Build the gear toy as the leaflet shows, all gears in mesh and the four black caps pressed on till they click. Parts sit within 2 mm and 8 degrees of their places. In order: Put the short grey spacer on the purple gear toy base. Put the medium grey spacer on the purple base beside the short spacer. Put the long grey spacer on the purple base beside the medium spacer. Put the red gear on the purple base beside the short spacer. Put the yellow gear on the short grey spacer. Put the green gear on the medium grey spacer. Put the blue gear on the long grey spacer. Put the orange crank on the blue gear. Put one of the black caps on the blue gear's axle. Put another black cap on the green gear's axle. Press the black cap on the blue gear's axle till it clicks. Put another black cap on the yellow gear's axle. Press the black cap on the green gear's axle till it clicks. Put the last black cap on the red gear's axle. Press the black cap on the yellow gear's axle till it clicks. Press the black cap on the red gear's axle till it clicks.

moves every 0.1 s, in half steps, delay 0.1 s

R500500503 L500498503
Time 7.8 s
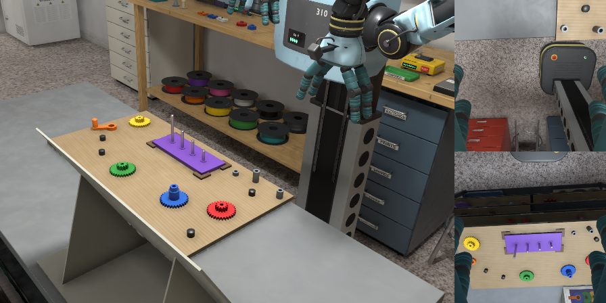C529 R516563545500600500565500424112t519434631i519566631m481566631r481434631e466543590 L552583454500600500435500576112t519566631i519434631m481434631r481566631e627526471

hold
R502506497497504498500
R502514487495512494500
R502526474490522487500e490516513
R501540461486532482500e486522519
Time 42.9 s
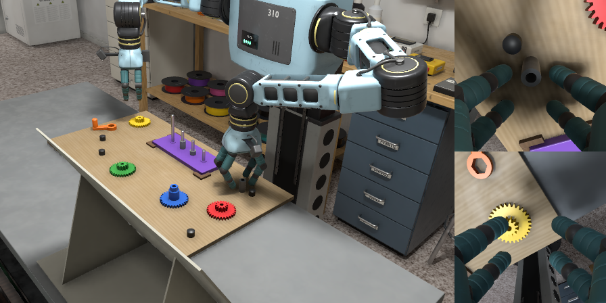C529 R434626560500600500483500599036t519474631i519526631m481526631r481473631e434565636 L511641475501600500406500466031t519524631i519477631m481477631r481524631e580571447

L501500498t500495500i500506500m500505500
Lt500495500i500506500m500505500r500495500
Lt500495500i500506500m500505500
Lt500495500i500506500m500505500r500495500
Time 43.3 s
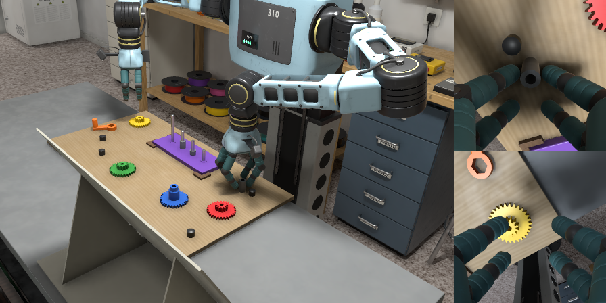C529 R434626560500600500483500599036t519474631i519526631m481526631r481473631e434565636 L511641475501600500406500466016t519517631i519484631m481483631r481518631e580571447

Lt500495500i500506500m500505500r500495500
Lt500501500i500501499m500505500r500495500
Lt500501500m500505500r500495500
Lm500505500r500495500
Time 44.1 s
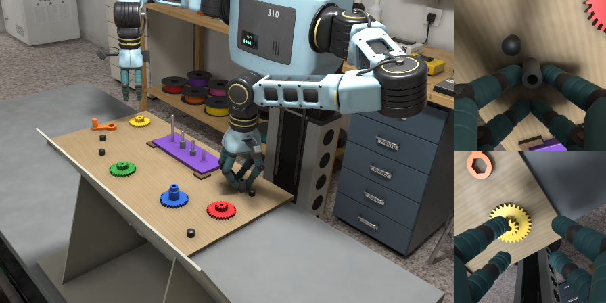C529 R434626560500600500483500599036t519474631i519526631m481526631r481473631e434565636 L511641475501600500406500466013t519516632i519486631m481493631r481507631e580571447

Li500507498m500506497
L502498501t500495498i500508497m500506497r500494497
L503496503
L503492503500502500500
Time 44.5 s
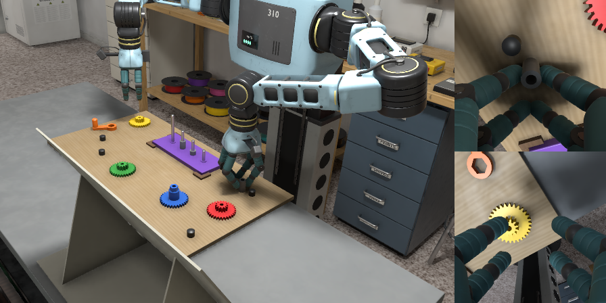C529 R434626560500600500483500599036t519474631i519526631m481526631r481473631e434565636 L511641475501600500406500466011t519514631i519487631m481494631r481507630e580571447

L498486509500508500500
L489478520500516500500
L476472535502522501500
L463466548502524501500
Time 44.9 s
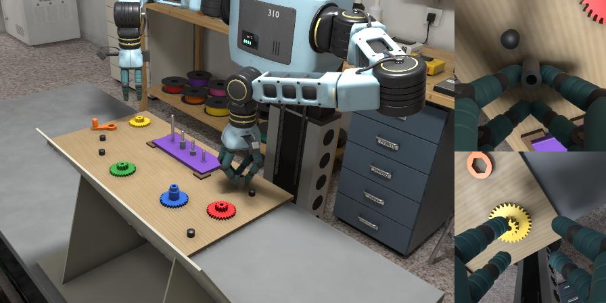C529 R434626560500600500483500599036t519474631i519526631m481526631r481473631e434565636 L510639476501600500404500470011t519514631i519487631m481494630r481507630e579570447

L452462562500526500500
L442458574500526500500
L433456585500526500500
L426456590502526501500
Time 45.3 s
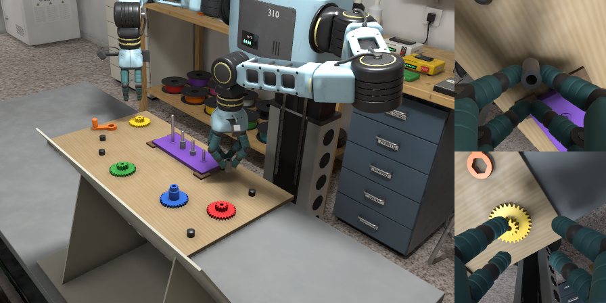C529 R434626560500600500483500599036t519474631i519526631m481526631r481473631e434565636 L502633486501600500401501484011t519514631i519487631m481494630r481507630e569569447

L424456593502526501500
L423456594502526501500e381482537
L423456597500526500500e385476545
L423454597500526503500
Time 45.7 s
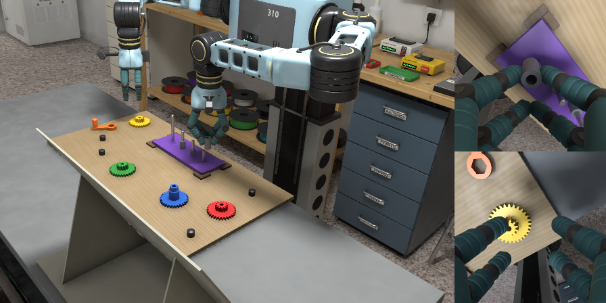C529 R434626560500600500483500599036t519474631i519526631m481526631r481473631e434565636 L489626500501600500400501498011t519514631i519487631m481494630r481507630e550567451

L423454600500526503500
L423456597500526503500
L430464588502526501500
L441474575502526501500
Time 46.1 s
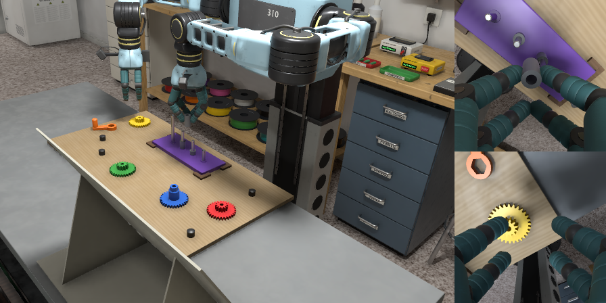C529 R434626560500600500483500599036t519474631i519526631m481526631r481473631e434565636 L477620516501600499401501513011t519514631i519487631m481494630r481507630e532563460

L456484557502526501500
L471492538500524503500
L485496521500518503500
hold
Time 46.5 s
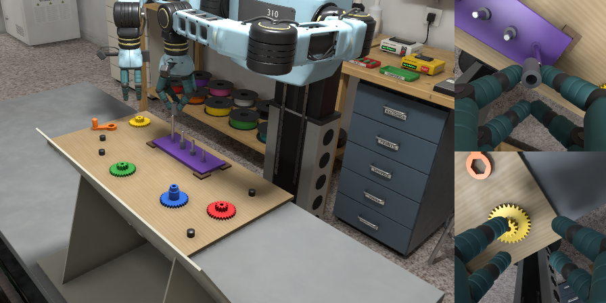C529 R434626560500600500483500599036t519474631i519526631m481526631r481473631e433565636 L469617525501600500403501526011t519514631i519487631m481494630r481507630e523562469

hold
hold
hold
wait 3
L504500498
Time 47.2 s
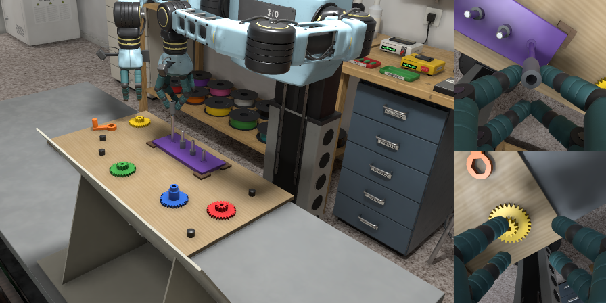C529 R434626560500600500483500599036t519474631i519526631m481526631r481473631e434565636 L469617526500600500404500529011t519514631i519487631m481494630r481507630e522562470

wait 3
L503502500
L501506498
L501508498
L501510498
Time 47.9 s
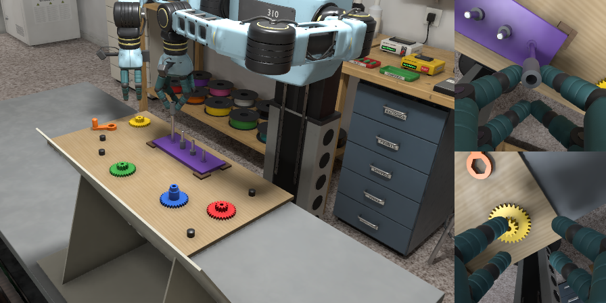C529 R434626560500600500483500599036t519474631i519526631m481526631r481473631e434565636 L469617525500600500404500529011t519514631i519487631m481494630r481507630e522562470

L503510500
L503510503
L503512503
L502516501
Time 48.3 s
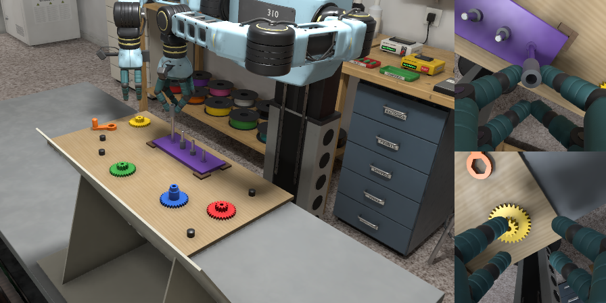C529 R434626560500600500483500599036t519474631i519526631m481526631r481473631e434565636 L469619525500600500404500529011t519514631i519487631m481494630r481507630e522563470

L503524500
L503534500
L503548500
L501558498
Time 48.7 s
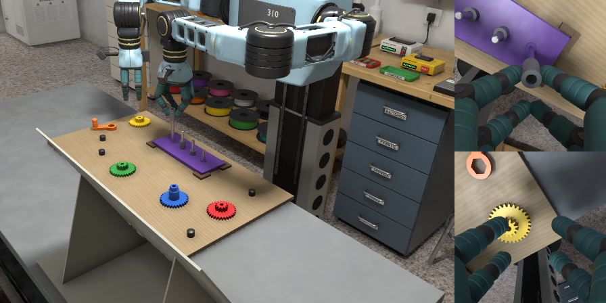C529 R434626560500600500483500599036t519474631i519526631m481526631r481473631e434565636 L468624525500600500404500529011t519514631i519487631m481494630r481507630e522566470

L503562500
L503558500
L503548500
L504538498
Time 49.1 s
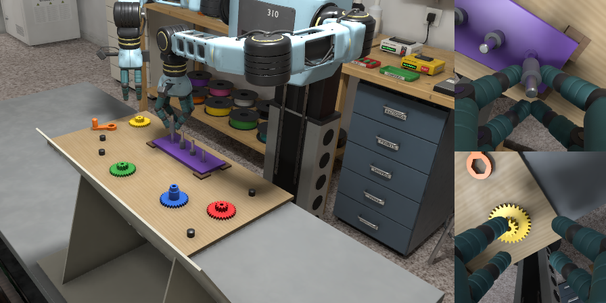C529 R434626560500600500483500599036t519474631i519526631m481526631r481473631e434565636 L468632525500600500404500529011t519514631i519487631m481494630r481507630e521569471

L503528500
L504518498t500497499i500506498m500504498r500496498
Lt500499500i500502500m500501500r500499500
Lt500501500i500499500m500499500r500501500
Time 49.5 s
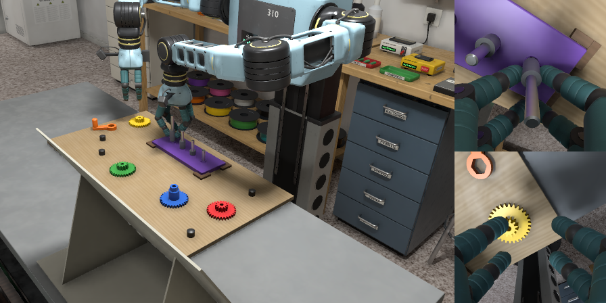C529 R434626560500600500483500599036t519474631i519526631m481526631r481473631e434565636 L468637525500600500404500529011t519514631i519487631m481494630r481507630e521572471

Lt500503500i500497500m500497500r500503500
Lt500505500i500495500m500495500r500505500
Lt500511500i500489500m500484500r500514500
Lt500507500i500492500r500513500
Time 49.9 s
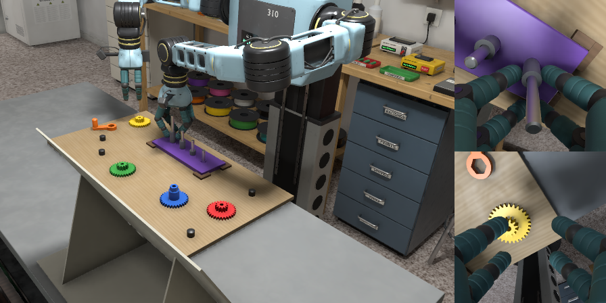C529 R434626560500600500483500599036t519474631i519526631m481526631r481473631e434565636 L468638525500600500404500529017t519517631i519484631m481491631r481510631e521572471

Lt500503500r500510500
Lm500495500
hold
hold
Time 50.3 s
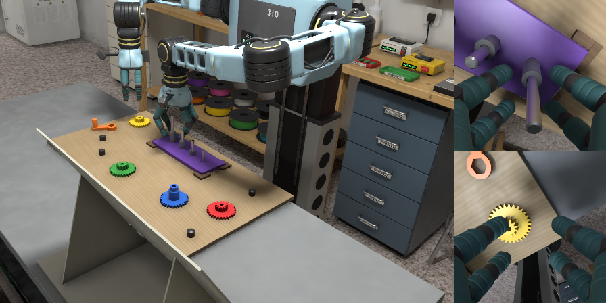C529 R434626560500600500483500599036t519474631i519526631m481526631r481473631e434565636 L468638525500600500404500529031t519524631i519477631m481477631r481523631e521572471

hold
L503490500
L504480501
L503466500
R504500498 L503450500
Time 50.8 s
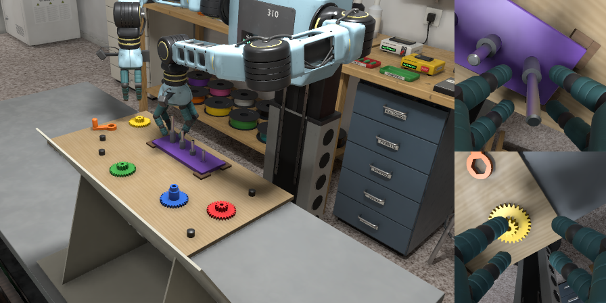C529 R434626560500600500483500599036t519474631i519526631m481526631r481473631e434565636 L469636525500600500404500529031t519524631i519476631m481477631r481523631e521571471

R512508492 L503430503
R522518482 L506410502t500503500i500497500m500497500r500503500
R534532471 L515398481
R540542463 L527396455m500497500r500503500
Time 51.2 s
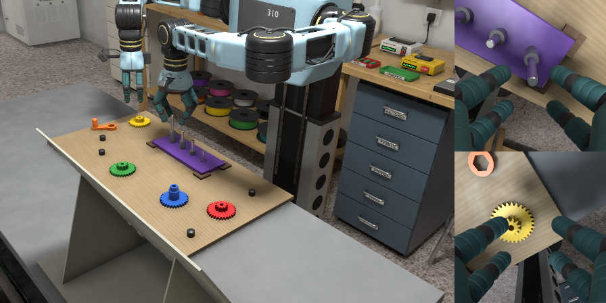C529 R435627559501600500483500599036t519474631i519526631m481526631r481473631e433565635 L469625525500600500404500529034t519525631i519475631m481476631r481524631e522567470

R538546466 L540418419
R530542473 L551446391
R520528485 L556476372
R511514493 L559496365
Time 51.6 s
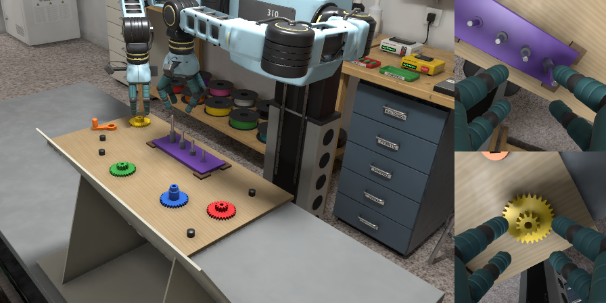C529 R440635554500600501483500599036t519474631i519526631m481526631r481473631e429567628 L474613513499600500404499529037t519527631i519473631m481473631r481526631e530561463

L559508362
L560516361
L560526361
L561534363
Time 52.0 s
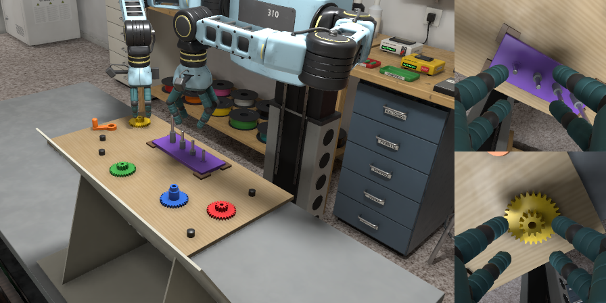C529 R441636553501600500483500599036t519474631i519526631m481526631r481473631e429567628 L483614491499600500404499529037t519527631i519473631m481473631r481527631e546562452

L561542369
L563550373
L565556377
L562560380
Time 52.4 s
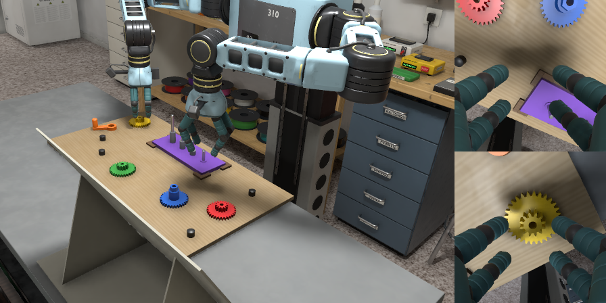C529 R441636553501600500483500599036t519474631i519526631m481526631r481473631e429567628 L492620470500600501404499529037t519527631i519473631m481473631r481527631e563565447

L554564397
L541564415
L528558440
L518548463
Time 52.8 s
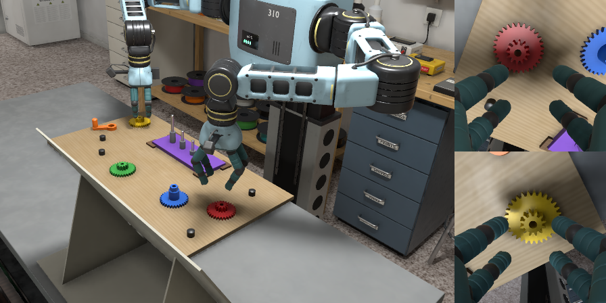C529 R441636553500600500483500599036t519474631i519526631m481526631r481473631e429567628 L500630454500600501404500529037t519527631i519473631m481473631r481527631e575569447

L510532482
hold
hold
hold
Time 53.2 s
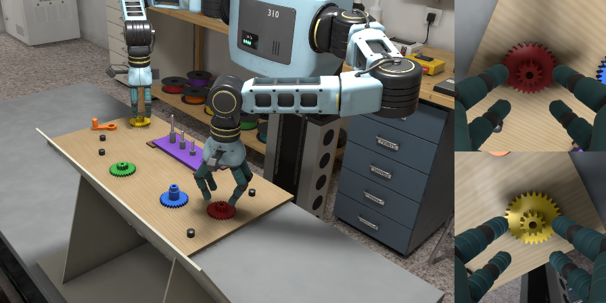C529 R441636553500600500483500599036t519474631i519526631m481526631r481473631e429567627 L501636451500600500404500529037t519527631i519473631m481473631r481527631e577571447

hold
hold
hold
hold
R500500503 L500498503
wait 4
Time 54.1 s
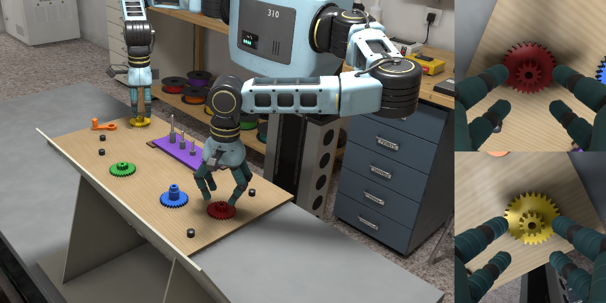C529 R441636553500600500483500599036t519474631i519526631m481526631r481473631e429567628 L501636451500600500404500529037t519527631i519473631m481473631r481527631e577571447

L504510514500486500500e497500500
L508522522500474500500e497502500
L507528524500474500500
L507528516
R502498501 L505522509
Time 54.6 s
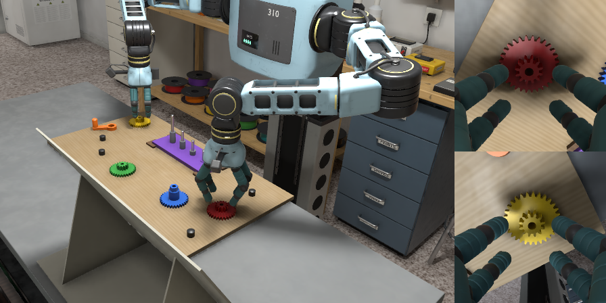C529 R441636553500600500483500599036t519474631i519526631m481526631r481473631e429567628 L501638453500600500402500520037t519527631i519473631m481473631r481527631e577571447

L503516505
L503508503
hold
hold
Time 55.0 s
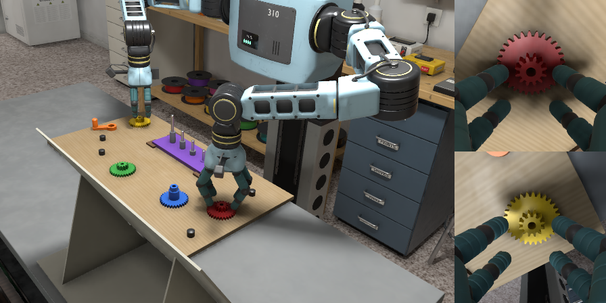C529 R441636553500600500483500599036t519474631i519526631m481526631r481473631e429567628 L502641454500600500401500517037t519527631i519473631m481473631r481527631e577572447

Lt500495500i500505500m500505500r500496500
L503500500
Lt500495500i500505500m500505500r500496500
Lt500495500i500505500m500505500r500496500
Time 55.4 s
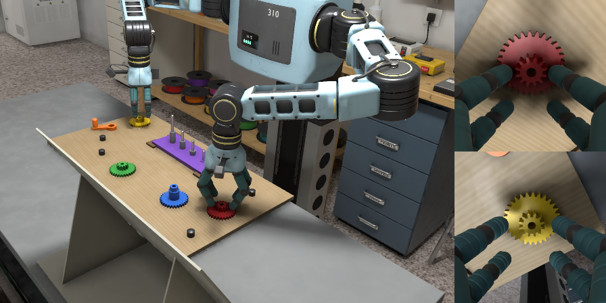C529 R441636553500600500483500599036t519474631i519526631m481526631r481473631e429567628 L502641454500600500401500517029t519523631i519477631m481477631r481524631e577572447

Lt500495500i500505500m500505500r500496500
Lt500495500i500505500m500505500r500496500
Lt500500499i500500499m500505500r500496500
Lt500501499i500500499m500505500r500496500
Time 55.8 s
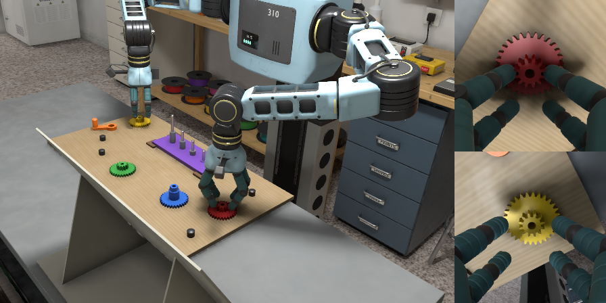C529 R441636553500600500483500599036t519474631i519526631m481526631r481473631e429567628 L502641454500600500401500517023t519519632i519480632m481483631r481519631e577572447

Lm500505500r500496500
Lm500505500r500496500
Lm500505500r500496500
Lm500505500r500496500
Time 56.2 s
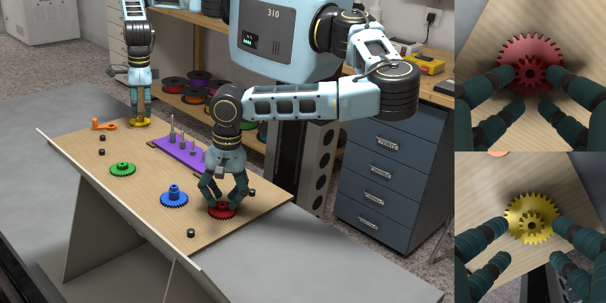C529 R441636553500600500483500599036t519474631i519526631m481526631r481473631e429567628 L502642454500600500401500517025t519520631i519479631m481488631r481515631e577572447

Lm500505500r500496500
Lm500505500r500496500
Lr500496500
L502498501r500496500
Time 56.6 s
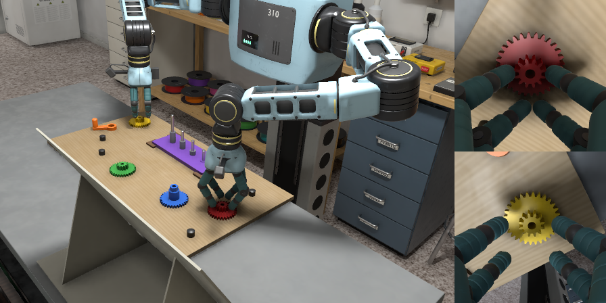C529 R441636553500600500483500599036t519474631i519526631m481526631r481473631e429567628 L502642454500600500401500517025t519520631i519479631m481494631r481510631e577572447

L502494501r500496500
L499486507500502500500r500495500
L498478519500504500500t500497500i500505499m500506498r500495498
L492470538500508500500t500494498i500509497m500510495r500492495
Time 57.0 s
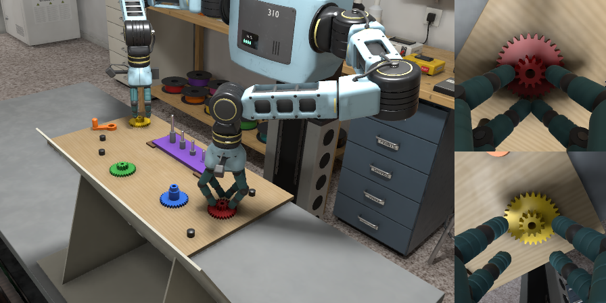C529 R441636553500600500483500599036t519474631i519526631m481526631r481473631e429567628 L502640454500600500401500517025t519520631i519479631m481494632r481507632e577572447

L487466557500510500500
L485464578500512500500t500494498i500509497m500510495r500492496
L482464597500510500500t500493498i500510497m500512494r500490495
L480464613500510500500t500492498i500512497m500514494r500488495
